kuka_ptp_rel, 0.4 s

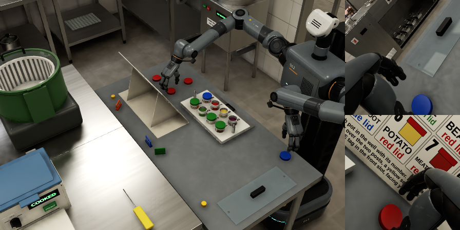R joints 43 97 -54 99 100 -39 -3, 586 -469 49, 0 0 -100, 96 26 0, 66, tips 16 6 124, 27 88 125, 6 88 125, -13 40 67. L joints 108 74 -98 141 -91 104 -21, 319 194 96, 1 -1 -100, -26 -97 1, 63, tips 16 -7 124, 27 -87 124, 6 -87 124, -13 -41 66. Torso joints 582. Base. Camera 1241 1019 1349, -29 -67 -68, -90 43 -3

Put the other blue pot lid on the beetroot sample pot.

R: PTP_REL {A1 -0.05, A2 0.41, A3 0.02, A4 0.54, A5 -0.09, A6 0.16, A7 0.31}
R: GRIP(66.0)
L: PTP_REL {A1 -5.23, A2 -5.15, A3 -5.72, A4 -0.66, A5 -7.86, A6 -4.23, A7 5.73}
L: GRIP(63.9)
